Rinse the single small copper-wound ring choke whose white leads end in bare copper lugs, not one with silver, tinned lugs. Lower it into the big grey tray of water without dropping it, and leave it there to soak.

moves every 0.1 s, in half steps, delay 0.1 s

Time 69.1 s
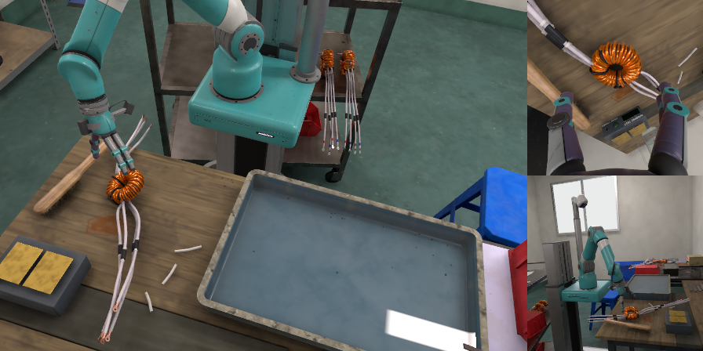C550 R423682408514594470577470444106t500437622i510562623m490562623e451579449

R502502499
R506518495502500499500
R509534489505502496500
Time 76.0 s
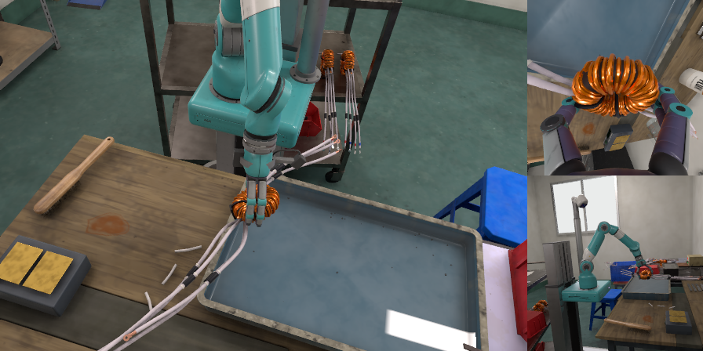C550 R506663368494595468508469405085t500450623i510551624m490548624e498570439

R601496502497524500500
R604498496494526499500
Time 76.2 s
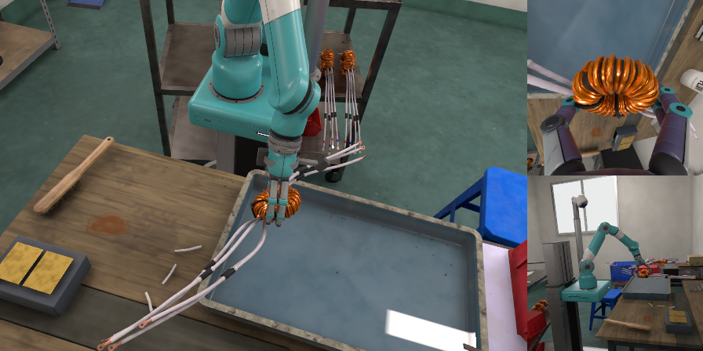C550 R516663369491595469499468405085t500450623i510551624m490548624e503571439

R606498487490526501500
R607500478486526499500
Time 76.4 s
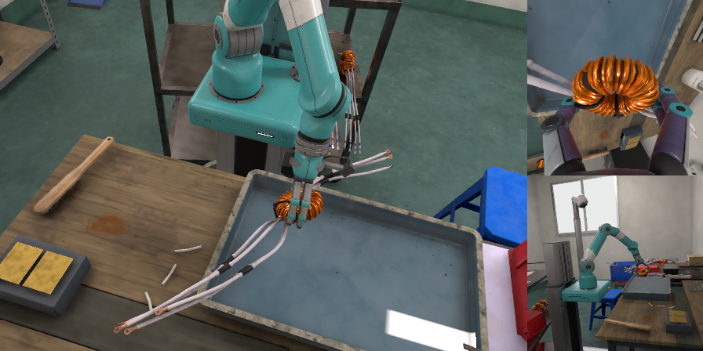C550 R527663368488594468490467406085t500450623i510551624m490548624e509574437

R605502472483528498500
R596508472483528496500
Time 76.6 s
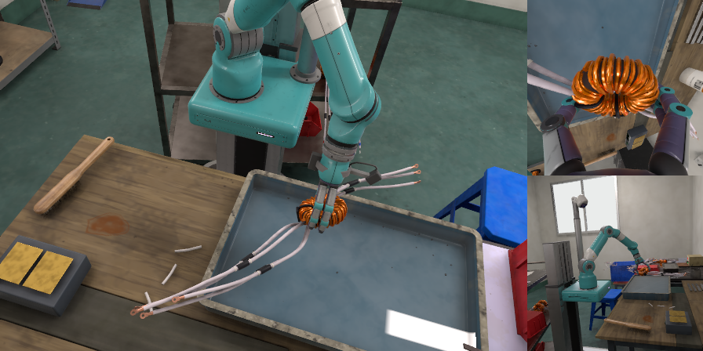C550 R539664365485592465480462409085t500450623i510551624m490548624e515577435

R585518473483526496500
R563540479487524497500
